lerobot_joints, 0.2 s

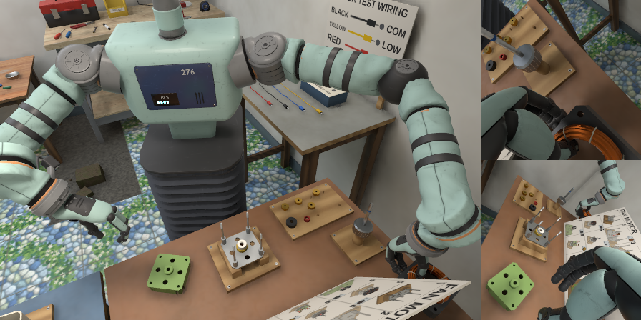R joints 57 45 -29 108 119 -102 8, 457 -98 201, 0 0 -100, 9 100 0, 30, tips 13 18 104, 20 61 105, 5 61 105. L joints 71 79 -80 74 133 -92 -113, 497 491 79, 40 25 -88, 74 48 47, 14, tips 13 -28 103, 20 -53 105, 6 -54 105. Torso joints 244. Base. Camera 785 167 664, -75 -2 -66, 2 100 -5
{"right_j1.pos": 56.8, "right_j2.pos": 45.1, "right_j3.pos": -29.0, "right_j4.pos": 107.8, "right_j5.pos": 119.2, "right_j6.pos": -102.4, "right_j7.pos": 7.7, "right_grip.pos": 38, "right_thumb_x.pos": 12.6, "right_thumb_y.pos": 17.9, "right_thumb_z.pos": 104.1, "right_index_x.pos": 20.2, "right_index_y.pos": 60.8, "right_index_z.pos": 105.4, "right_middle_x.pos": 5.3, "right_middle_y.pos": 60.8, "right_middle_z.pos": 105.3, "left_j1.pos": 70.5, "left_j2.pos": 78.9, "left_j3.pos": -80.0, "left_j4.pos": 73.5, "left_j5.pos": 132.7, "left_j6.pos": -91.8, "left_j7.pos": -112.9, "left_grip.pos": 17, "left_thumb_x.pos": 12.8, "left_thumb_y.pos": -27.6, "left_thumb_z.pos": 103.3, "left_index_x.pos": 19.7, "left_index_y.pos": -53.4, "left_index_z.pos": 105.0, "left_middle_x.pos": 5.9, "left_middle_y.pos": -54.3, "left_middle_z.pos": 105.1, "t1.pos": 244.4, "forward.pos": 0.0, "left.pos": 0.0, "turn_left.pos": 0.0}

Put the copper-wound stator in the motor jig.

{"right_j1.pos": 56.7, "right_j2.pos": 45.2, "right_j3.pos": -28.9, "right_j4.pos": 108.0, "right_j5.pos": 119.2, "right_j6.pos": -102.3, "right_j7.pos": 7.7, "right_grip.pos": 38, "right_thumb_x.pos": 13.0, "right_thumb_y.pos": 17.8, "right_thumb_z.pos": 103.8, "right_index_x.pos": 19.5, "right_index_y.pos": 60.9, "right_index_z.pos": 104.7, "right_middle_x.pos": 5.3, "right_middle_y.pos": 61.3, "right_middle_z.pos": 105.0, "left_j1.pos": 73.1, "left_j2.pos": 83.6, "left_j3.pos": -79.3, "left_j4.pos": 79.4, "left_j5.pos": 134.5, "left_j6.pos": -95.3, "left_j7.pos": -109.1, "left_grip.pos": 1, "left_thumb_x.pos": 13.8, "left_thumb_y.pos": -39.3, "left_thumb_z.pos": 99.6, "left_index_x.pos": 18.6, "left_index_y.pos": -44.5, "left_index_z.pos": 102.2, "left_middle_x.pos": 5.2, "left_middle_y.pos": -46.3, "left_middle_z.pos": 101.7, "t1.pos": 244.7, "forward.pos": 0.0, "left.pos": 0.0, "turn_left.pos": 0.0}
